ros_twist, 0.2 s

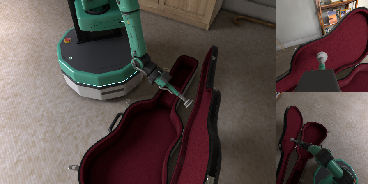R 654 270 393, 76 55 -35, 55 -83 -12, 40. Camera 1090 -82 1153, -58 17 -80, 28 96 0

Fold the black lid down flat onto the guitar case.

twist: {linear: {x: 0.042, y: 0.079, z: -0.009}, angular: {x: 0.09, y: 0.06, z: 0.14}}
gripper: {position: 0.040}
